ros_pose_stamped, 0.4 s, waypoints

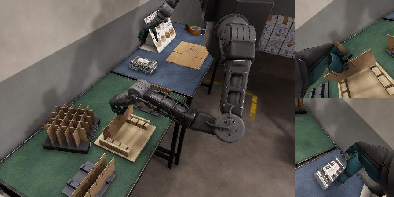R 374 -390 1047, 0 0 -100, 100 0 0, 96, tips 15 -12 123, 21 106 124, 4 106 125, -13 107 122. L 484 260 972, 1 -9 -100, -91 41 -5, 0, tips 15 -40 124, 24 -52 126, 6 -53 125, -10 -43 56. Camera 353 1003 1678, 0 -77 -64, -100 -3 3
right_pose: {position: {x: 0.3740, y: -0.3901, z: 1.0474}, orientation: {x: 0.707, y: 0.707, z: -0.001, w: 0.000}}
right_gripper: {position: 0.0960}
right_thumb: {thumb_x: 0.0149, thumb_y: -0.0119, thumb_z: 0.1231}
right_index: {index_x: 0.0211, index_y: 0.1056, index_z: 0.1242}
right_middle: {middle_x: 0.0039, middle_y: 0.1062, middle_z: 0.1253}
right_ring: {ring_x: -0.0126, ring_y: 0.1067, ring_z: 0.1216}
left_pose: {position: {x: 0.4838, y: 0.2597, z: 0.9718}, orientation: {x: 0.542, y: -0.839, z: 0.041, w: 0.018}}
left_gripper: {position: 0.0000}
left_thumb: {thumb_x: 0.0147, thumb_y: -0.0401, thumb_z: 0.1241}
left_index: {index_x: 0.0237, index_y: -0.0521, index_z: 0.1256}
left_middle: {middle_x: 0.0055, middle_y: -0.0528, middle_z: 0.1251}
left_ring: {ring_x: -0.0100, ring_y: -0.0430, ring_z: 0.0558}

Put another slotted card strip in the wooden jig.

right_pose: {position: {x: 0.3743, y: -0.3898, z: 1.0475}, orientation: {x: 0.707, y: 0.708, z: 0.000, w: 0.000}}
left_pose: {position: {x: 0.4842, y: 0.2614, z: 0.9594}, orientation: {x: 0.552, y: -0.832, z: 0.059, w: 0.018}}
left_thumb: {thumb_x: 0.0158, thumb_y: -0.0510, thumb_z: 0.1202}
left_index: {index_x: 0.0221, index_y: -0.0470, index_z: 0.1234}
left_middle: {middle_x: 0.0054, middle_y: -0.0484, middle_z: 0.1230}
left_ring: {ring_x: -0.0100, ring_y: -0.0426, ring_z: 0.0562}
